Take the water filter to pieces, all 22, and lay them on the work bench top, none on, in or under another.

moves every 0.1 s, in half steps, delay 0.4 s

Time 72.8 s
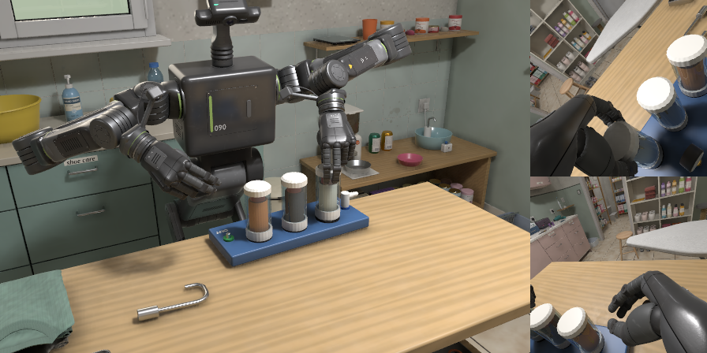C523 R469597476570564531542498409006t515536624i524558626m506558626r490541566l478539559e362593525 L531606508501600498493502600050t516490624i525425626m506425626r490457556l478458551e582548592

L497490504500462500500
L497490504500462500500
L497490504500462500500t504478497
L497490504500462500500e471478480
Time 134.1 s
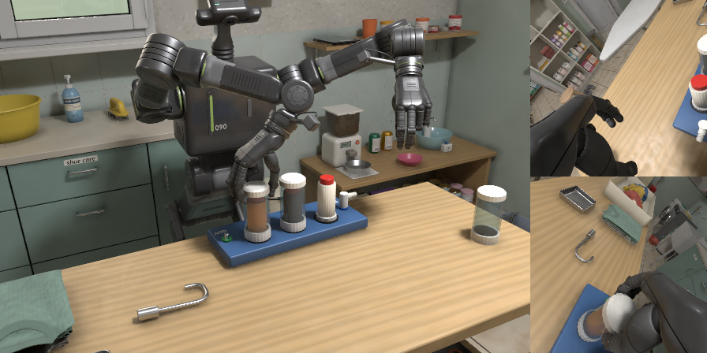C523 R491610487500600499410499457049t515517624i524581625m506581625r490542556l478541551e442543518 L573589517500600498509502600060t515490624i523416626m506416625r490460566l479461560e591548617

R495498503500454500500
R495498503500454500500
R496498502500458500500
R496498502500466500500
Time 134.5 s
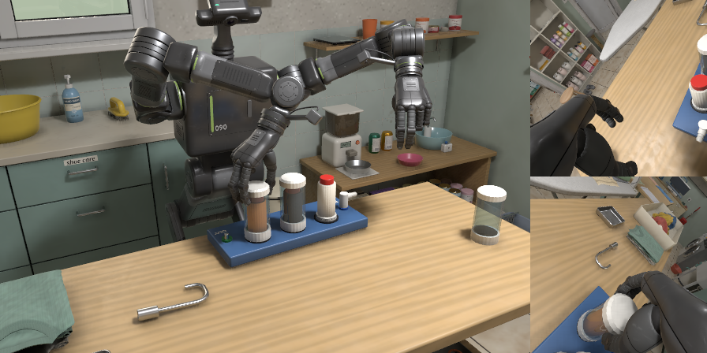C523 R491610487500600500428500430049t516516624i524581625m506581625r490543556l478541551e436539518 L573589517500600498509502600060t515490624i523416626m506416625r490460566l479461560e591548617

R496498502500478500500
R496498502500490500500
hold
hold
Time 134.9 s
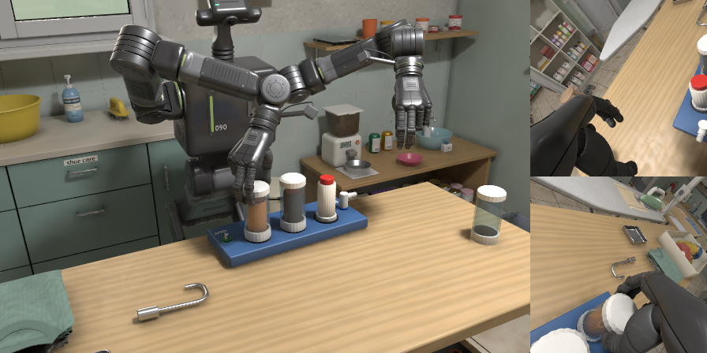C523 R491610487500600500452500412049t516516624i524581625m506581625r490543556l478541551e428538517 L573589517500600498509502600060t515490624i523416626m506416625r490460566l479461560e591548617

R496498502500490500500e495494503
R497498504500480500500
R497498504499468498500
R496500502499460498500
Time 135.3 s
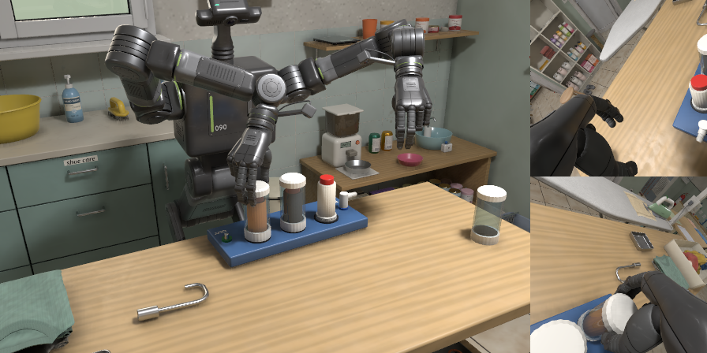C523 R491610488500600500459500409049t516516624i524581625m506581625r490543556l478541551e426538517 L573589517500600498509502600060t515490624i523416626m506416625r490460566l479461560e591548617

R496498502500456500500
R498498501500454500500
R496498502500454500500t500534490m500482496l500501500
R496498502500454500500
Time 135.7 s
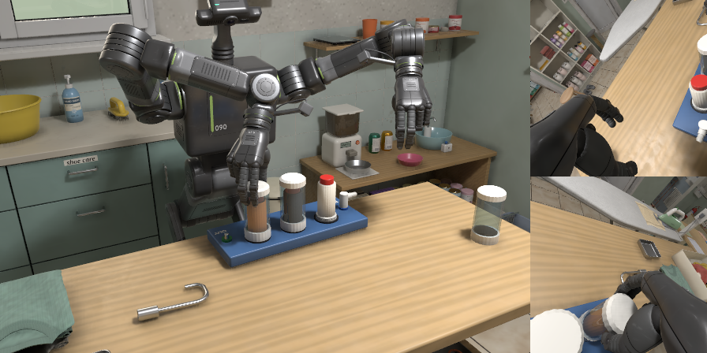C523 R491610488500600500474500404049t516516624i524581625m506581625r490543556l478541551e423537517 L573589517500600498509502600060t515490624i523416626m506416625r490460566l479461560e591548617

R496498502500454500500
R496498502499454498500
R496498502501454497500e456512499
R496498500502454499500
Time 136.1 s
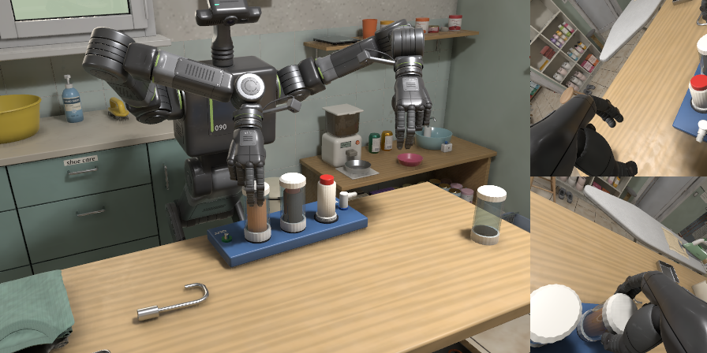C523 R491610488500600500505500400049t516516624i524581625m506581625r490543556l478542551e414538516 L573589517500600498509502600060t515490624i523416626m506416625r490460566l479461560e591548617

R496498500500454500500
R498498501500454500500
R498498501500456500500
R496498502500456500500
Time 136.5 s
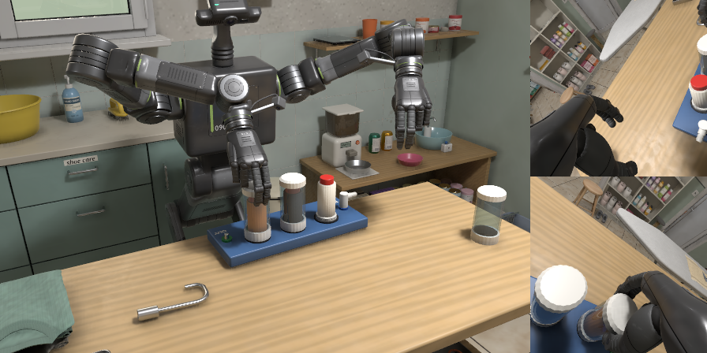C523 R491610488500600500537500407049t515517624i524581625m505581625r490543556l478542551e405541515 L573589517500600498509502600060t515490624i523416626m506416625r490460566l479461560e591548617

R496498502499454498500
R497500499502454499500
R497500499502454499500
R497498499500456500500
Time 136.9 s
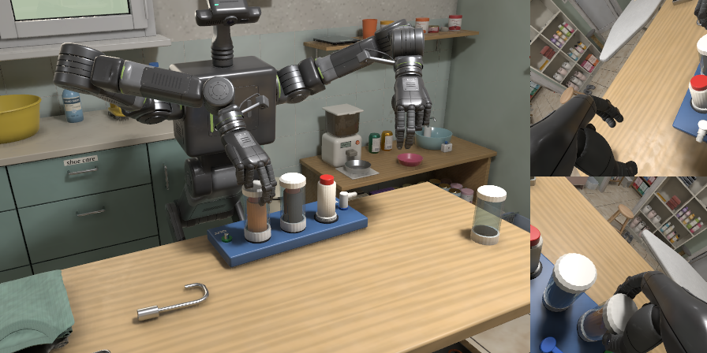C523 R491610489500600500564500423049t515517624i524580625m505581626r490543556l478542551e398545514 L573589517500600498509502600060t515490624i523416626m506416625r490460566l479461560e591548617

R497498499500462500500
R499498498500472500500e495512496
R499498498500484500500
hold
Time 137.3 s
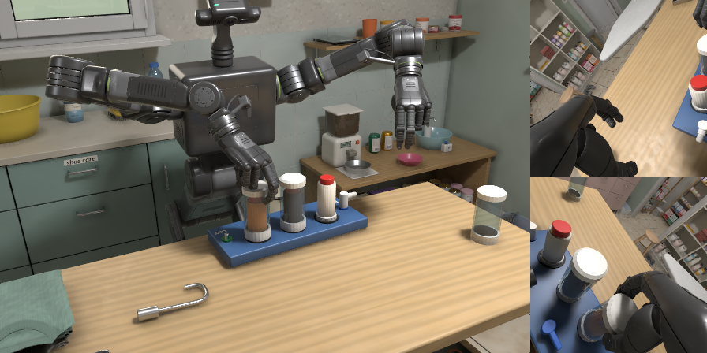C523 R491610489501600500585500447049t514516624i524580625m505581626r490543556l478542551e393550513 L573589517500600498509502600060t515490624i523416626m506416625r490460566l479461560e591548617

hold
hold
hold
hold
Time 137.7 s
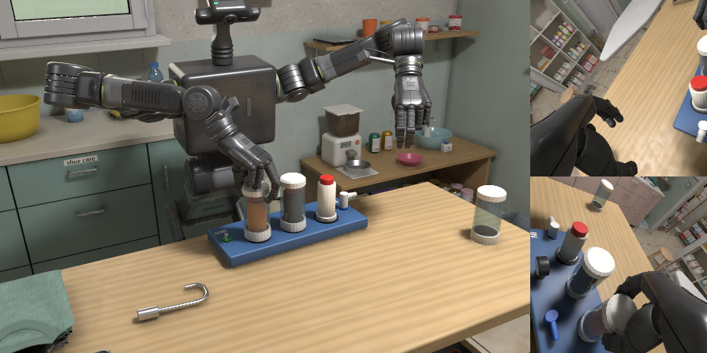C523 R491610489500600500593500462049t515516624i524580625m505580626r490543556l478542551e391553513 L573589517500600498509502600060t515490624i523416626m506416625r490460566l479461560e591547617

Rt501526494i499487498m500486497
R499500498t500509499i500495500m500495499
Rt500499500i500501500m500501500
Rt500499500
Rt500499500i499503500m500502500
Rt499499500i500503500m500503500
Rt499495500i500506500m500506500r500499501l500499501
Rt499488499i500510500m500510500r500499502l500500503
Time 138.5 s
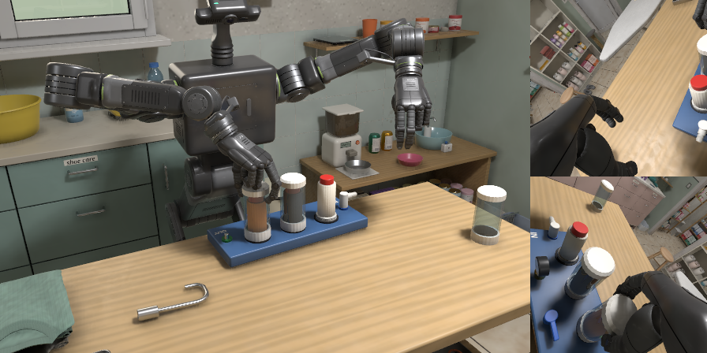C523 R491610489501600500593500462051t516514624i525580625m505581626r490543556l478542551e391553512 L573589517500600498509502600060t515490624i523416626m506416625r490460566l479461560e591548617

Rt500486500i500513500m501513500r500498506l500499504
Rt500490500i500508500m501508500r500499504l501498506
Rt500496500i500502500m501503500r501497504
Rr501498503l501500502
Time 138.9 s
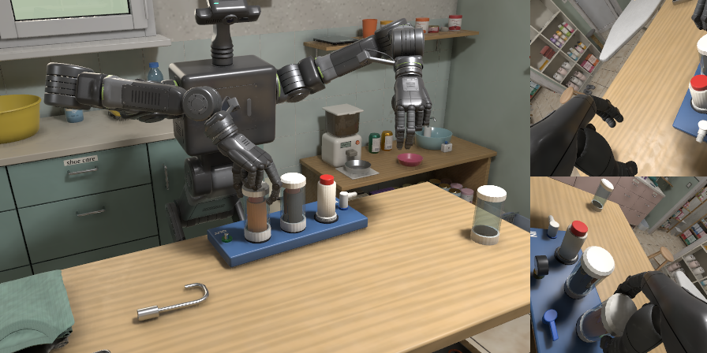C523 R491610488500600500593500462058t515511625i524584625m505584626r490543556l478542551e391553512 L573589517500600498509502600060t515490624i523416626m506416625r490460566l479461560e591548617

R499496503500502500500t500501500r500499503l501500502
R499484503500514500500
R501472502500528500500r500500502
R501476502500540500500r500501502l500499501
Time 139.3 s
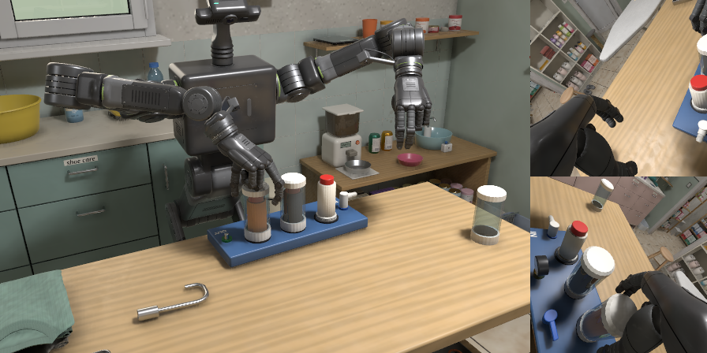C523 R491610488500600500593500462082t515498624i524595626m506595626r490541561l478540557e391553512 L573589517500600498509502600060t515490624i523416626m506416625r490460566l479461560e591548617

R501488502500548500500
R498498501500566500500e534456513
R499500503500586500500
R499498503498598501500
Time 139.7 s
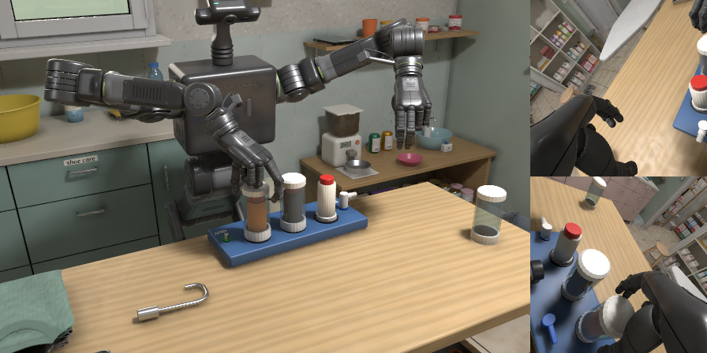C523 R491607488500600500589500454081t515499624i524594626m507595626r490539564l479540559e392551513 L573589517500600498509502600060t515490624i523416626m506416625r490460566l479461560e591548617

R501494502498600501500
R498496501498598501500e594462513
R498498501500600500500
R498498501500600500500
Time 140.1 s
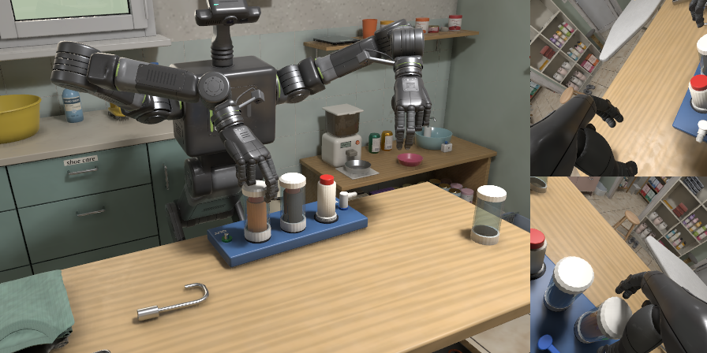C523 R491607488500600501560501420080t515499624i524594626m507595626r490540566l478539560e398543516 L573590517500600499509501600060t515490624i523416626m506416625r490460566l479461560e591548617

R498502501501600502500
R498500501501598502500e594502513
R499498503501598502500
R497496504500600500500
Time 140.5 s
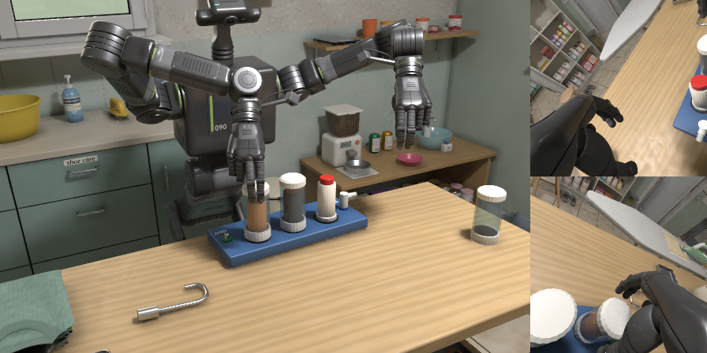C523 R491606487501600500496500400080t515499624i524594626m507595626r490540566l478539560e415535518 L573589517500600498509502600060t515490624i523416626m506416625r490460566l479461560e591548617

R497500504500598500500
R496500502500596500500
R496500502500594500500
R496498502500580500500
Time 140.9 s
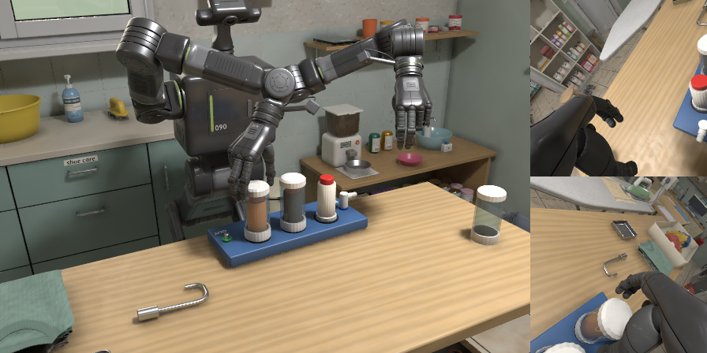C523 R491606487500600500433500426080t515499624i524594626m507595626r490540566l478539560e434535520 L573589517500600498509502600060t515490624i523416626m506416625r490460566l479461560e591548617

R496500502500560500500
R496510500500544500500
R495522503500536500500e513522495
R495518503500522500500
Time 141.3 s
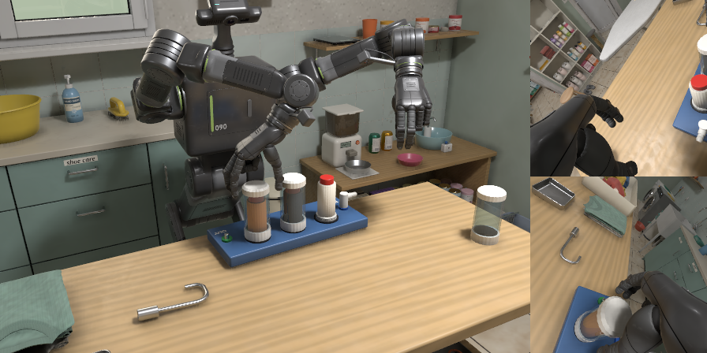C523 R490606487500600499401500486080t515499624i524594626m507595626r490540566l478539560e445542520 L573589517500600498509502600060t515490624i523416626m506416625r490460566l479461560e591548617

hold
hold
Rt500503500i500498500m500498500
Rt500505500i500496500m500496500
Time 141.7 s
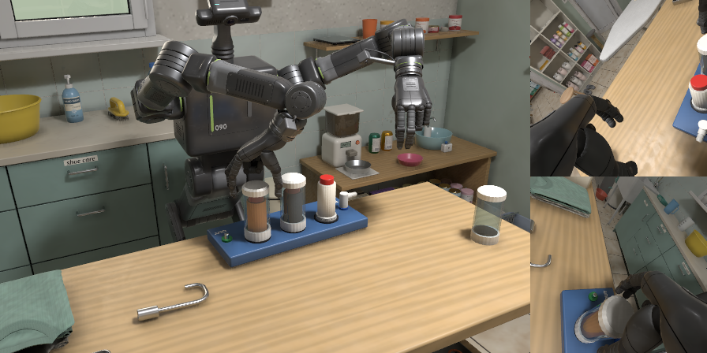C523 R490608487499600500402499521080t515499624i524594626m507595626r490540566l478539560e449547518 L573589517500600498509502600060t515490624i523416626m506416625r490460566l479461560e591548617

Rt500505500i500496500m500496500
Rt500505500i500496500m500495500
Rt500505500i500496500m500495500
Rt500505500i500496500m500495500
Rt500505500i500496500m500495500
Rt500504500i500496500m500495500
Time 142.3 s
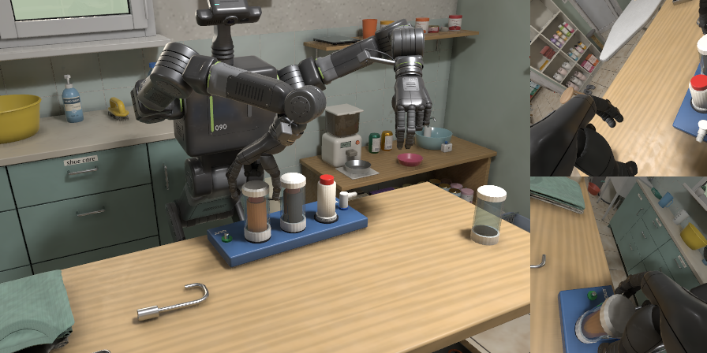C523 R490609488499600500403499525072t515504624i524591626m507591626r490540566l478539560e449548518 L573589517500600498509502600060t515490624i523416626m506416625r490460566l479461560e591548617

Rt500504500i500496500m500495500
Rt500504500i500495500m500495500
Rt500504500i500495500m500494500
Rt500499500i500495500m500494500
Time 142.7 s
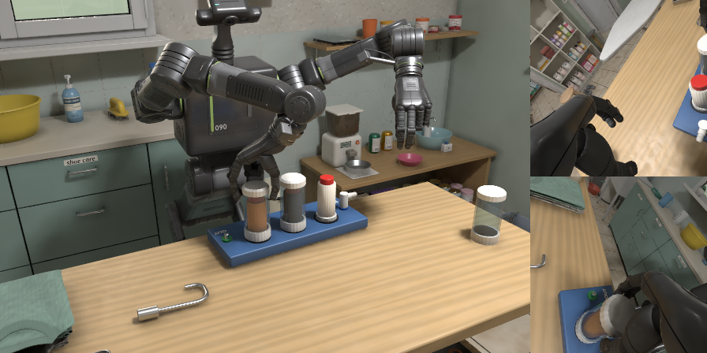C523 R490609488499600500403499525061t515509624i524586626m507585626r490540566l478539560e449548518 L573589517500600498509502600060t515490624i523416626m506416625r490460566l479461560e591548617

Ri500495500m500499500
Rt500507500i499497500m500497499
Rt501522497i499492499m500491497r500500498l501501498
Rt502534493i498486498m499485496r500500497
R498498501t503536491i499484497m499483495l501500497
